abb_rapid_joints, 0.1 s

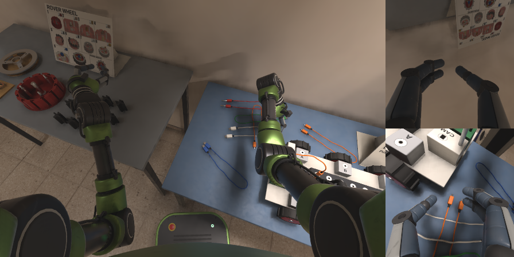R joints 11 30 64 -41 -111 -141, 489 -374 895, -70 9 -71, -16 95 28, 49, tips 0 -34 145, 12 32 146, -12 32 146. L joints 11 1 124 -40 -38 -87, 647 343 1155, 96 -3 -27, 14 90 40, 21, tips 0 20 145, 12 -18 146, -12 -19 147. Torso joints 658. Base. Head -1 60. Camera 101 -1 1647, 50 -1 -87, -3 -100 0
T_ROB_R: MoveAbsJ [10.9,29.5,63.6,-41.0,-111.1,-141.1], vmax, fine, tool0;
T_ROB_R: g_MoveTo 48.9;
T_ROB_R: Set_thumb [0.0,-33.8,145.3];
T_ROB_R: Set_index [11.5,32.2,146.2];
T_ROB_R: Set_middle [-11.5,32.2,146.2];
T_ROB_L: MoveAbsJ [10.7,0.5,123.8,-40.0,-37.9,-86.6], vmax, fine, tool0;
T_ROB_L: g_MoveTo 21.2;
T_ROB_L: Set_thumb [0.0,19.7,145.4];
T_ROB_L: Set_index [11.5,-18.3,146.4];
T_ROB_L: Set_middle [-11.5,-18.9,146.6];
Set_torso [658.2];
Set_base [0.0,0.0,0.0];
Set_head [-1.5,60.0];

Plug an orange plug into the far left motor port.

T_ROB_R: MoveAbsJ [10.4,28.0,63.0,-38.9,-110.8,-136.6], vmax, fine, tool0;
T_ROB_R: g_MoveTo 49.3;
T_ROB_R: Set_thumb [0.0,-33.7,146.0];
T_ROB_R: Set_index [11.5,32.5,146.3];
T_ROB_R: Set_middle [-11.5,32.6,146.3];
T_ROB_L: MoveAbsJ [10.7,0.6,123.7,-39.9,-37.9,-86.6], vmax, fine, tool0;
T_ROB_L: g_MoveTo 21.0;
T_ROB_L: Set_thumb [0.0,18.9,145.6];
T_ROB_L: Set_index [11.5,-17.7,146.3];
T_ROB_L: Set_middle [-11.5,-18.6,146.5];
